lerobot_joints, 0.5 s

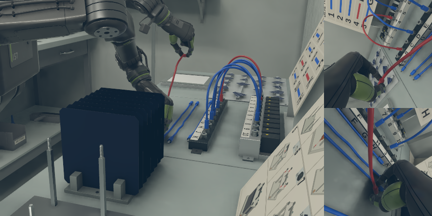R joints 99 -1 -119 92 69 -90 109, 468 -13 21, -10 -30 -95, 95 -32 0, 8, tips 15 30 124, 15 63 126, 6 43 74, -10 40 66, -22 39 59. L joints 111 49 -106 108 55 -77 36, 557 270 193, 17 53 -83, -95 31 0, 0, tips 15 -37 123, 16 -59 125, 6 -45 62, -10 -43 56, -22 -42 51. Torso joints 371. Base. Camera 475 -964 391, 1 95 -31, 100 0 2
{"right_j1.pos": 99.3, "right_j2.pos": -1.5, "right_j3.pos": -118.7, "right_j4.pos": 91.7, "right_j5.pos": 69.3, "right_j6.pos": -90.0, "right_j7.pos": 108.7, "right_grip.pos": 8, "right_thumb_x.pos": 15.2, "right_thumb_y.pos": 30.4, "right_thumb_z.pos": 124.3, "right_index_x.pos": 15.1, "right_index_y.pos": 63.1, "right_index_z.pos": 125.6, "right_middle_x.pos": 6.1, "right_middle_y.pos": 43.4, "right_middle_z.pos": 74.1, "right_ring_x.pos": -9.6, "right_ring_y.pos": 40.0, "right_ring_z.pos": 65.7, "right_little_x.pos": -21.6, "right_little_y.pos": 39.4, "right_little_z.pos": 59.4, "left_j1.pos": 110.7, "left_j2.pos": 48.7, "left_j3.pos": -105.8, "left_j4.pos": 108.3, "left_j5.pos": 54.8, "left_j6.pos": -76.5, "left_j7.pos": 35.6, "left_grip.pos": 0, "left_thumb_x.pos": 15.0, "left_thumb_y.pos": -37.1, "left_thumb_z.pos": 123.3, "left_index_x.pos": 15.8, "left_index_y.pos": -58.7, "left_index_z.pos": 124.8, "left_middle_x.pos": 6.5, "left_middle_y.pos": -44.6, "left_middle_z.pos": 62.3, "left_ring_x.pos": -10.1, "left_ring_y.pos": -43.4, "left_ring_z.pos": 55.8, "left_little_x.pos": -22.1, "left_little_y.pos": -41.7, "left_little_z.pos": 50.7, "t1.pos": 370.8, "forward.pos": 0.0, "left.pos": 0.0, "turn_left.pos": 0.0}

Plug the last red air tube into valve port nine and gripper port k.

{"right_j1.pos": 99.4, "right_j2.pos": -1.6, "right_j3.pos": -118.6, "right_j4.pos": 91.6, "right_j5.pos": 69.4, "right_j6.pos": -90.1, "right_j7.pos": 108.6, "right_grip.pos": 0, "right_thumb_x.pos": 15.3, "right_thumb_y.pos": 35.8, "right_thumb_z.pos": 124.4, "right_index_x.pos": 16.9, "right_index_y.pos": 53.8, "right_index_z.pos": 125.9, "right_middle_x.pos": 6.1, "right_middle_y.pos": 43.6, "right_middle_z.pos": 74.2, "right_ring_x.pos": -9.7, "right_ring_y.pos": 40.8, "right_ring_z.pos": 65.1, "right_little_x.pos": -21.2, "right_little_y.pos": 39.4, "right_little_z.pos": 58.8, "left_j1.pos": 110.7, "left_j2.pos": 48.8, "left_j3.pos": -105.8, "left_j4.pos": 108.3, "left_j5.pos": 54.8, "left_j6.pos": -76.5, "left_j7.pos": 35.6, "left_grip.pos": 0, "left_thumb_x.pos": 15.5, "left_thumb_y.pos": -45.4, "left_thumb_z.pos": 120.6, "left_index_x.pos": 16.4, "left_index_y.pos": -50.6, "left_index_z.pos": 121.8, "left_middle_x.pos": 6.4, "left_middle_y.pos": -44.7, "left_middle_z.pos": 62.2, "left_ring_x.pos": -10.2, "left_ring_y.pos": -43.6, "left_ring_z.pos": 55.6, "left_little_x.pos": -21.4, "left_little_y.pos": -41.6, "left_little_z.pos": 51.5, "t1.pos": 370.8, "forward.pos": 0.0, "left.pos": 0.0, "turn_left.pos": 0.0}
